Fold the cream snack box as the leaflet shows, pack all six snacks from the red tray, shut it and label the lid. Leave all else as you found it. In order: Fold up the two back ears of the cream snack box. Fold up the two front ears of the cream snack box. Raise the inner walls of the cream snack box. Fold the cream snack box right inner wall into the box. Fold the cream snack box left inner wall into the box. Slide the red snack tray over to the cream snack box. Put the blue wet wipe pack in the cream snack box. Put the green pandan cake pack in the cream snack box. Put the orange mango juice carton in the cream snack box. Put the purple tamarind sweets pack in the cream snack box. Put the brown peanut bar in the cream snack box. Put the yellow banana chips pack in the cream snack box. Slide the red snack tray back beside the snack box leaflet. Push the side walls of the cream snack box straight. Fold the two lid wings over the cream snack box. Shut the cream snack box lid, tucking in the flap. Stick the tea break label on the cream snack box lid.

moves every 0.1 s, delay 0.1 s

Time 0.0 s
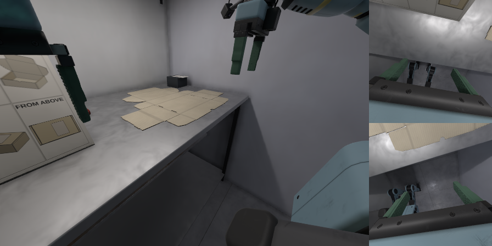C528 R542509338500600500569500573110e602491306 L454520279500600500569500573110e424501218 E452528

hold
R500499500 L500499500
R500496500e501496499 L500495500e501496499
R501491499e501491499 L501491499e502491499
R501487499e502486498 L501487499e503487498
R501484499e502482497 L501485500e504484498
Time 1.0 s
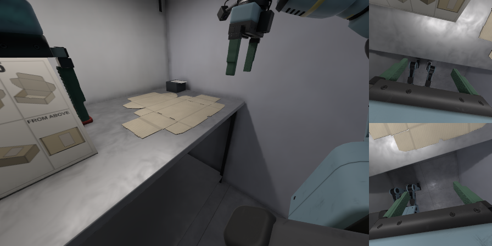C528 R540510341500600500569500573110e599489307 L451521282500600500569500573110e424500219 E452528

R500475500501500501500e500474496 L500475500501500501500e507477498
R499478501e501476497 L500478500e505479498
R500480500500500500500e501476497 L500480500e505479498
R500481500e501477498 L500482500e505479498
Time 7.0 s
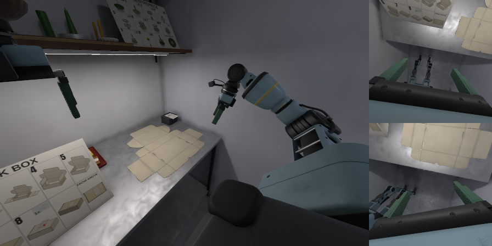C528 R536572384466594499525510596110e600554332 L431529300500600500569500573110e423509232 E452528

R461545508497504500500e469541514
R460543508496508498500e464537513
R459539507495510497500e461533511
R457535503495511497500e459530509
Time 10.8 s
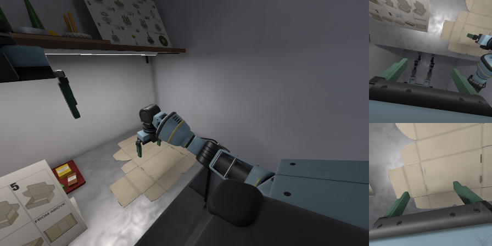C528 R457608374484599506563505578110e529584340 L431529300500600500569500573110e423509235 E452528

B519461498
B520461498
B520461498
B519462498
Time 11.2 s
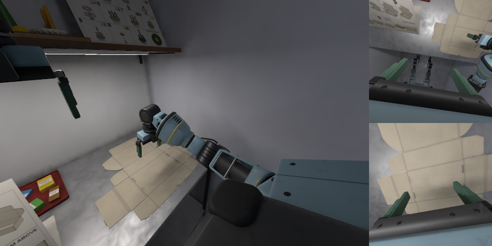C528 R457608374484599506563505578110e529584340 L431529300500600500569500573110e423509235 E452528

B518464498
B517465498
B517467499
B516469499
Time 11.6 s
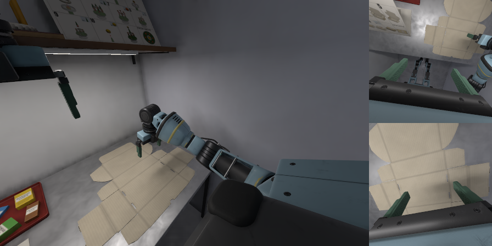C528 R457608374484599506563505578110e529584339 L431529300500600500569500573110e423509234 E452528

B514472498
B513475498
R500499499 B511478499
B509481499
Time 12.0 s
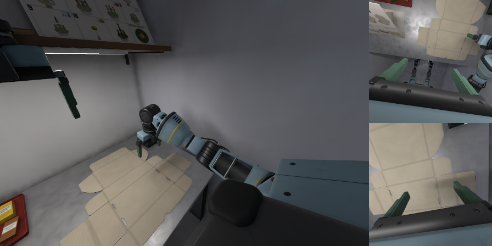C528 R457608374484599506563505578110e528584339 L431529300500600500569500573110e423509233 E452528

B508484499
B506488500
B504492500
hold
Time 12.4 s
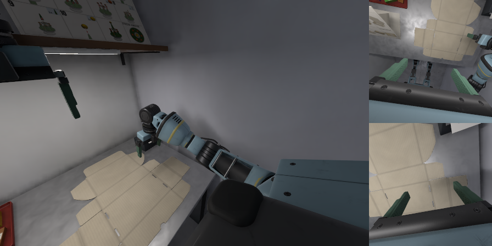C529 R457608374484599506563506578110e528584337 L431529300500600500569500573110e423509232 E452528

hold
hold
hold
hold
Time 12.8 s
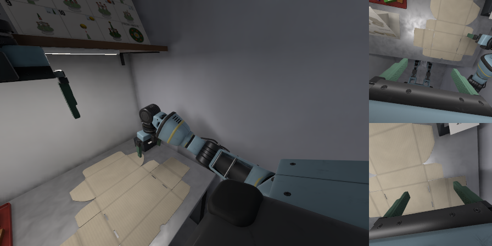C528 R457608374484599506563505578110e528584338 L431529300500600500569500573110e423509232 E452528

hold
E510507
E535523
E568546
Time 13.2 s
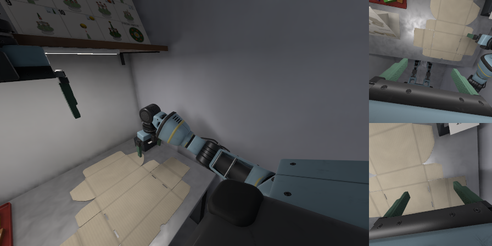C529 R460607375485599506564505576110e530584337 L433529302500600500570500571110e423508234 E454529

E597565
E611575
E606571
E582554
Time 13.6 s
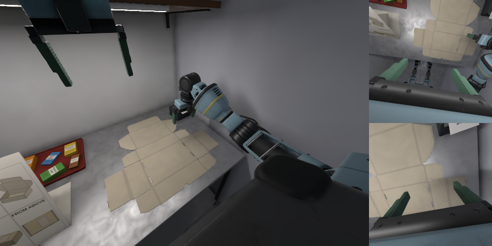C544 R521601382488599512589505545110e571578319 L468523324500600500592500539110e432502266 E476544

hold
hold
hold
hold
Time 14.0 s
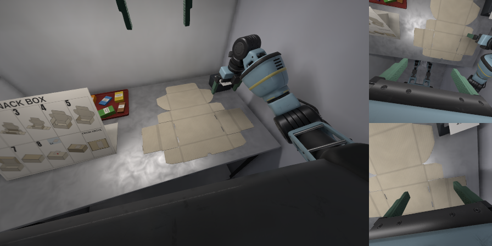C553 R554598375491599514597505524110e589575303 L490520331500600500599500517110e442499282 E489553

hold
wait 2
L495527510501500500495e485505502
L491554519503499500490e473514506
L487567524503499500500e474522510
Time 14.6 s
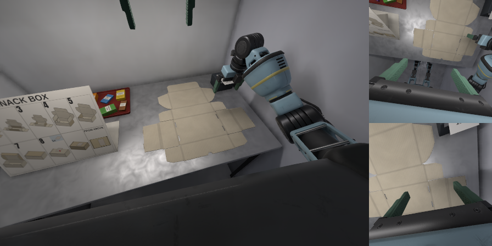C553 R555598375491599514597505524110e589575303 L489527334500600501599500517101e436502284 E489553

L489566525503499499495e480527511
L489564525503499499500
L489564524503499500495
L489564523503499500500
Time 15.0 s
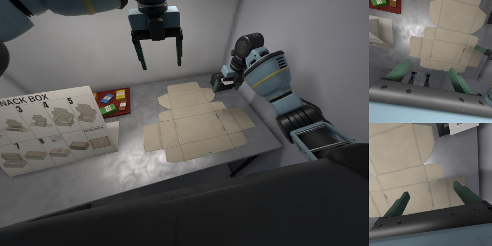C553 R555598375491599514597505524110e589575303 L484556345500600506598499519090e430515289 E489553

L489564522504499499495e492531508
L488564523504499499500
R500503502500500500479 L489564523504499500495
R503521512 L490565523503499500500
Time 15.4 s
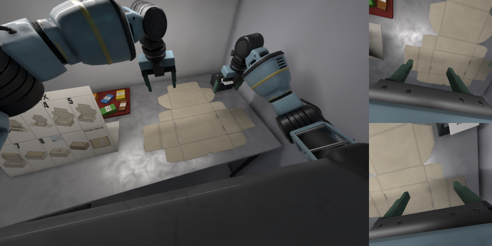C553 R555599375491599514597505524110e589575303 L479583355501599510598497520080e428530292 E489553

R505539522500501500467 L491565524504499500495e509536504
R505549524 L490565523504499500500e512536503
R505550520500500499500 L492565519503499499500e516538501
R503551511 L494563512
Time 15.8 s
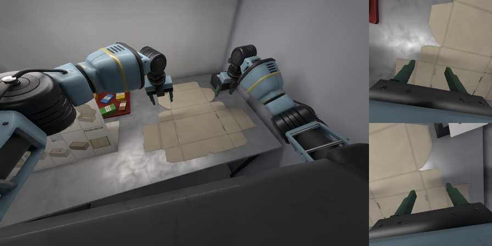C553 R557615383491599513597505523075e584576304 L476611364501599515598496521075e434546293 E489553

R501548505 L497558506
R500531501 L500536502
R500510500
L500499501
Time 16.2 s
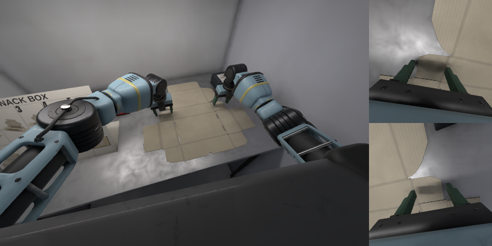C553 R558631385492599513597505524075e581579303 L475631367502599515598495521075e440556292 E489553

hold
hold
hold
R498507501498500500500 L500506501498500500500
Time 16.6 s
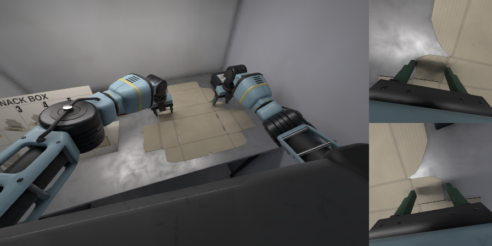C553 R558631385492599514597505523075e581579303 L474631367502599516598495521075e440557292 E489553

R497512502495500499500 L501511501496500499500
R496510501 L504509500496500499500
R496502500 L504502501
R494502498 L507501501
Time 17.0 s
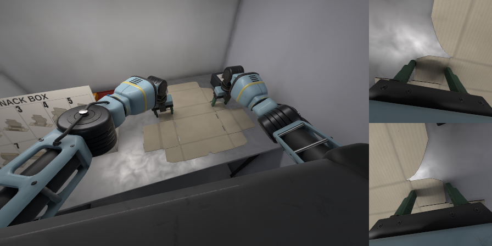C553 R557634386493599509597505523075e577577305 L475634367502599511597495522075e450560291 E489553

R492501497 L509500502
R493500498 L506499501
R494498499 L506496501
R493494499 L506493501
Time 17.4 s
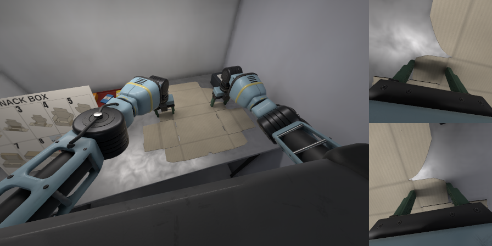C553 R556634385494599510597503523077e576577305 L476634367501599511597497522077e453560290 E489553

R493489499499500503500 L507489501501500498500
R492482498498499508500 L508483500502501493500
R490476497497498512500 L510477500503502488500
R486473496497498514500 L515472502504502485500
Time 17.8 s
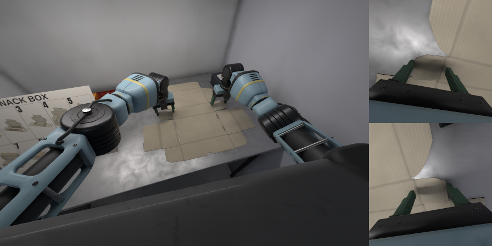C553 R555628385489599508597509523077e578576306 L476628368506599512597492522077e441556292 E489553

R484474496497498514500 L518472503504502485500e475487501
R494496499498499507500 L507494500501501493500e488496499
R509522503500500497500 L491521497499500503500e500508499
R514534504501501492500 L486534496497499508500
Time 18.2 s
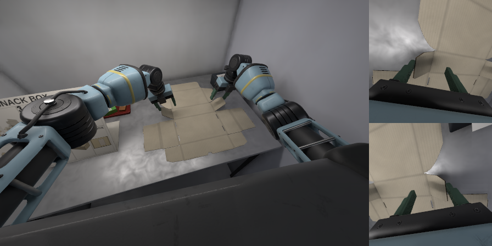C553 R553623385478597506595520524076e579575307 L478622368517597515596480520076e436555293 E489553

R509528503502501493500 L492528498498499508500
R501515501 L499516500500499503500
R494502500500500502500 L506503503501500498500
R490488499498499508500 L509489504502501492500
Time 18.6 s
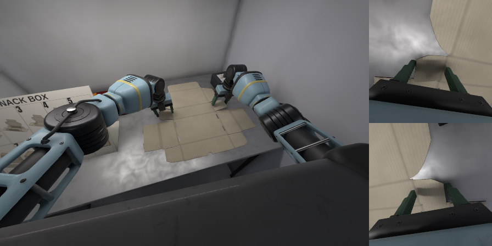C553 R555632386486599507596512524075e576576306 L476632367509599513597488521075e442558291 E489553

R490479497497499514500 L511479503503501486500
R486473496496498519500 L515473503505502481500
R485474496494497522500 L516472502506503478500
R486476497494497523500 L514475502506503477500
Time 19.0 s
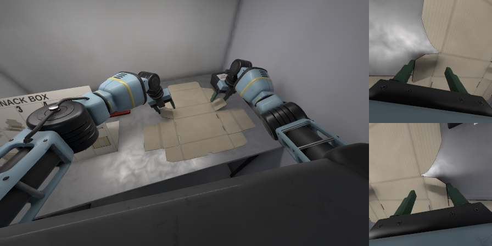C553 R551623385465594502591534524075e578572307 L481623369530594517593467518075e429557291 E489553

R486480496494497522500 L512480503506503478500e475508493
R487490496496498514500 L513490503504502485500e491507497
R486500496 L514500503
R486510496501501495500 L516510503498499505500
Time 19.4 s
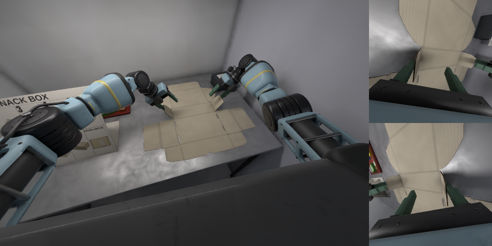C553 R546617383442582495579557524075e576569309 L486616370554582522582443512075e424560290 E489553

R488515498503502488462 L512515503496498512462
R498516502503502486500 L501515502496498514500
R510514506503503488460 L488514500497497512460
R516511508503503489460 L481512500497496511460
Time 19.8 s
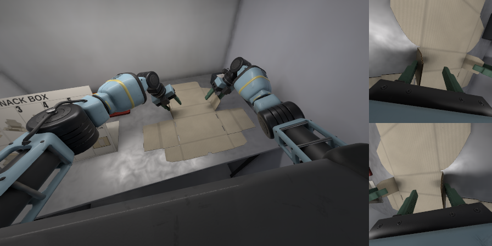C553 R543622383456590499587543524053e575574307 L489622371540590519589457517048e435558291 E489553

R516511507502503489460 L481511500497497511460
R511507505502502493469 L489506500498498507500
hold
hold
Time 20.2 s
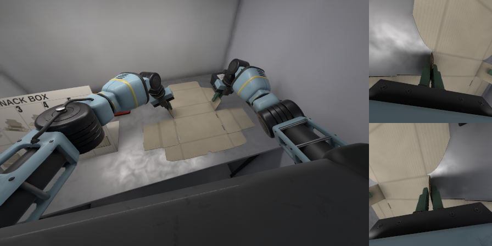C553 R549626386468595504593531521003e575573307 L482626371528595517593469521002e438558292 E489553

R499500500
hold
hold
B499502500
L500501500500500500500 B496507498
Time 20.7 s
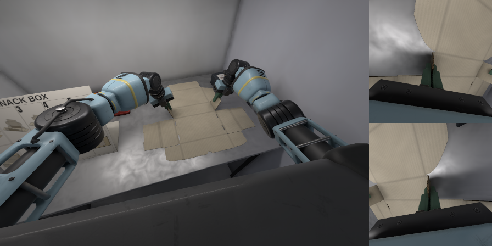C553 R548626386468595504593531521002e575573307 L482626370528595517593469521002e437558291 E489553

B493515495
R498500499500500500500 B489523493
B486528491
L499501499 B484531490
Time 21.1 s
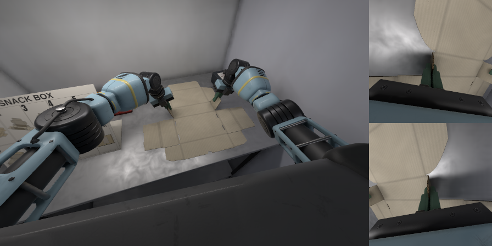C553 R549626386468595503593531521002e575573307 L482626371528595517593469521002e438558291 E489553

B484531490
B486529491
B489524493
B492517495
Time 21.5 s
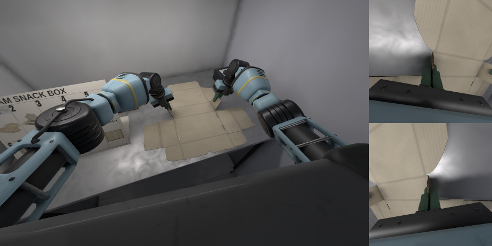C553 R549626386468595504593530521002e575573308 L483626371528595517593469521002e438558292 E489553

B496508497
hold
hold
hold
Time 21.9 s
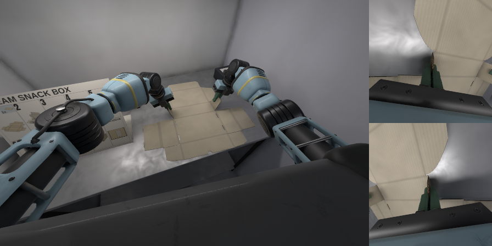C553 R548626386468595503593531521002e575573307 L482626370527595517593469521002e437558292 E489553

hold
R499500499
hold
hold
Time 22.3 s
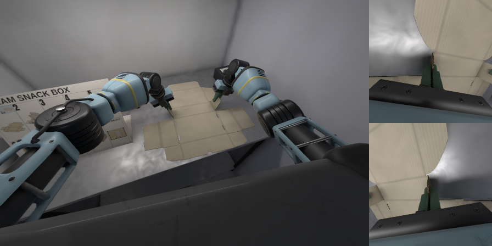C553 R549626386468595504593530521002e575573307 L483626370528595517593469521002e438558292 E489553

R500500499 L500500499
R501499494501499502500 L502499492501499499500
R503499489501498503500 L503499484503498498500
R503499485502497504500 L504498478503498498500
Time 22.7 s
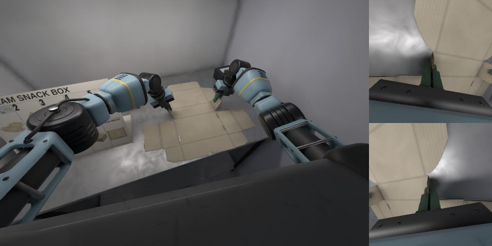C553 R549626383466594504592532523002e578577305 L483625367528594520592468522002e430557291 E489553

R504498481503496504500 L505498472504497498500
R504497478505494504500 L506497468506498499500
R507496478510490510500 L505495470514504498500e460489489
R510492481516485517500 L503492475522512496500
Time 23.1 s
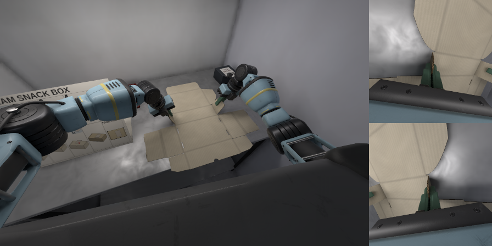C553 R551624375457590509586538533003e589588295 L485624355530590532591462519002e413554288 E489553

R513493483518476520500 L502494477526524494500
R514496485518468519500 L501497478525532494500e462507479
R511500489515469515500 L499501484520531498500e476498486
R509501494513473509500 L498503490515527501500e490485496
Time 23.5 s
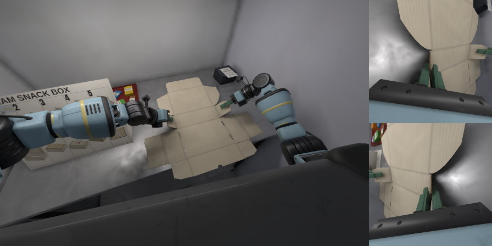C553 R556622368431572507554545571011e597592288 L485622346554571545584454471010e397555280 E489553

R508502496512476505500 L498503492512524503500e498479502
R507503497511478502500 L496504494510522506500e501485503
R507503498510479500500 L495503496509521508500e499499499
R507503499511479498500 L495504497509520508500e495513495
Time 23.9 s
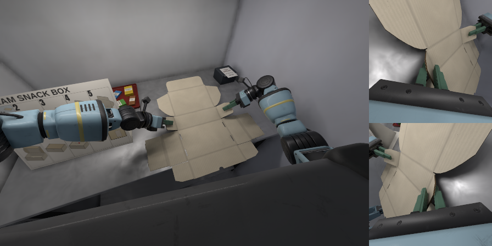C553 R557623367425566496527536589018e596588292 L485623344565566538572464441018e396552280 E489553

R508504499511479497500 L494505496508521508500e494524491
R508505500514476496500 L493506496510525512500e497525492
R509504502521469495500 L492504498514531516500e502516497
R508507501525465494500 L492507497518535520500e507507503
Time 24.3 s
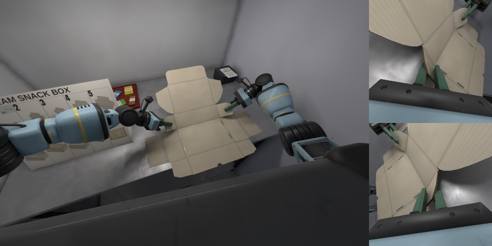C553 R559624367428568486496516599013e593582298 L483624343567568528552483416012e394561277 E489553

R506506501528466495500 L496506499521534520500e508497507
R500502500531469497500 L502501500523531520500
R499503498532473499500 L504502498525528520500
R498500498533476500500 L505499499527524520500
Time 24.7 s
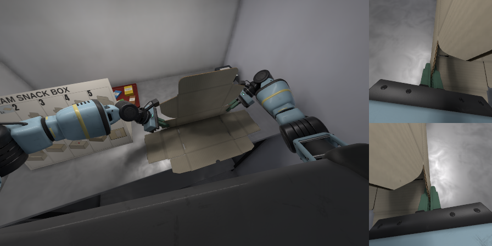C553 R561625366437577487454477586003e596583296 L482625342559576525510524403003e396558278 E489553

R498501498534480500500 L505500499527521520500
R498501497533484500500 L505501498526517520500
R498501496531488500500 L505501497524512519500
R499501495529491500500 L504501497523510518500
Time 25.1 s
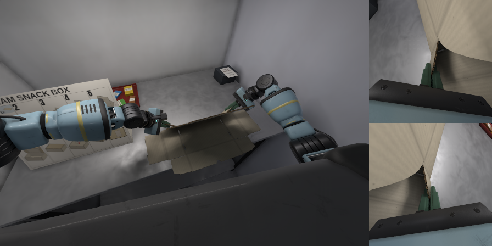C553 R561625365438578508436443551002e604591284 L483625341547578542476557422002e397554280 E489553

R499502494529493499500 L505502497523509518500e503522496
R499503494532493499500 L505503496525507520500e505529495
R499503493535493499500 L505504494527506522500
R500503491538494500500 L507504493529507524500
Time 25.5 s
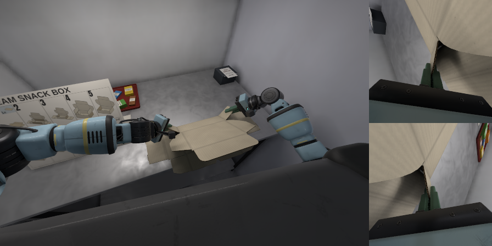C553 R561625362437569536430430514004e612599268 L485625339532568566451571450004e398563279 E489553

R499502490536494501500 L508503494529507522500
R498504493523496501500 L507503496519505513500
hold
hold
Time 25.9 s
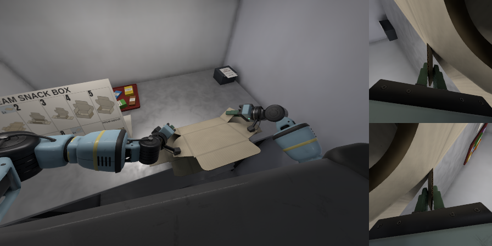C553 R561625360436556553429431488013e614603256 L486625337526556579435571471013e401568279 E489553

R497506502497500502500 L501505503499499499500
R497506506482502502500 L498505506487497490500
R498505510469505502500 L496505509476495482500
R498502512465506502500 L495503511473494478500
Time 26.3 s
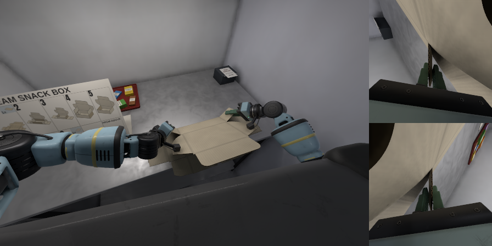C553 R561626361438567540430430510007e613599265 L485626339530568568447570453007e399565279 E489553

R499500511467505502500 L495501510474494479500e491478502
R501500508467506501500 L493501507475494480500
R503500507466510501500 L493501506474491479500e494490499
R503500507466513501500 L493500506473487478500e493511492
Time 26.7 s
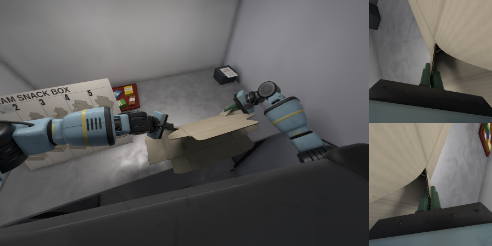C553 R560625365438578511436442551003e605592283 L484626341545578544475558422003e397558280 E489553

R504501506466518502500 L493501504474482478500e493523488
R504501504467523503500 L493502502476477478500
R503501502470529504500 L495501501479471479500
R502501500475533505500 L497502500483468481500
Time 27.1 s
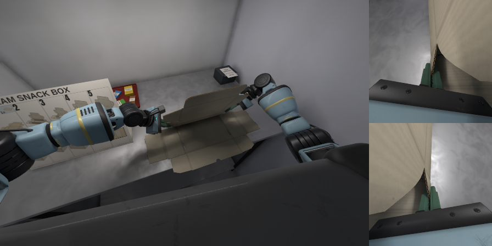C553 R560626366435576496463473589002e599587291 L483626343556576534519528406002e395566276 E489553

R501501499482533506500 L499501498489468484500e494527483
R499501498488532507500 L501501499494469487500e499542477
R497501498492532507500 L502501500497468489500e506549475
R495502498495534507500 L503502501499467491500
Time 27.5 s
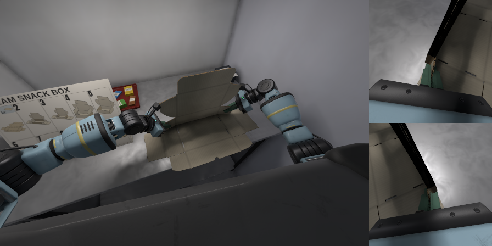C553 R559626366431571514510490599003e603595282 L483627342550571550563510423003e395581268 E489553

R494503498496535507500e506528461 L504502502501465492500
R491504497497538507500e499530459 L505503504502461494500e537547484
R488505498498542507500e491531459 L506504506502457494500
R485506500500544506500e479531464 L508505508502456495500
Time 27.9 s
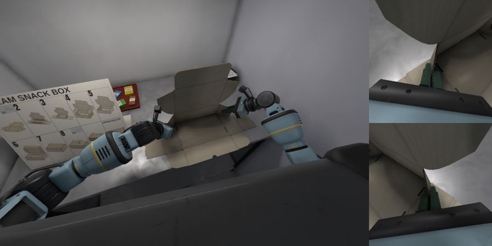C553 R555625364443569545559496580003e604606267 L485626343522567571594503467003e409598263 E489553

R484506501501542505500e465532470 L509504509502458497500
R486505501502540503500e459528477 L510503508501460499500
R486506500501539502500e463519486 L510503507500461499500
R487506498500537502500e471511495 L509503505499463498500
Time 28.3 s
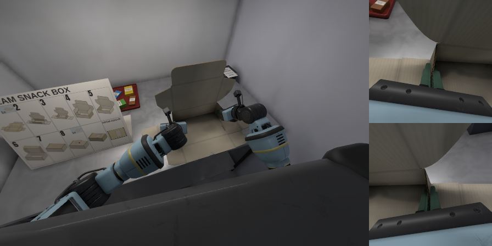C553 R549625365477566572595499532003e588616258 L489626347480565574596500526003e436604265 E489553

R492506499500523502500e484505500 L506503502499477498500
R496505500 L503503500
hold
hold
